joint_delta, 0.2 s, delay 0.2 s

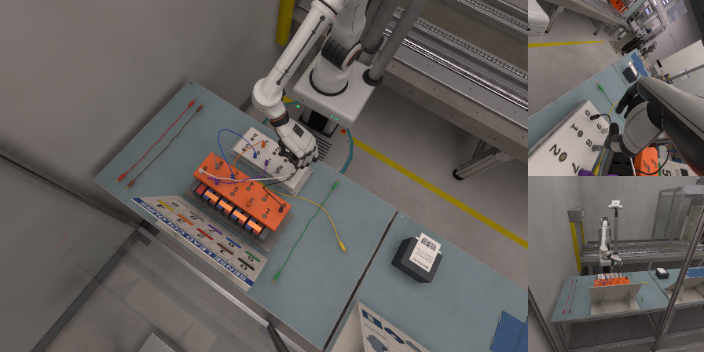R joints 12 6 125 -107 -74 55, 496 75 130, 28 12 -95, -14 99 8, 13, tips 24 42 155, 25 91 156, 9 62 105, -14 57 93, -30 56 84. Torso joints 525. Base. Camera 943 160 1113, -32 -14 -94, -53 85 5

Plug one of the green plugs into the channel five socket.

R384608376450458795501t500499500i500500500m500500500r500500499l500500500 B500500500
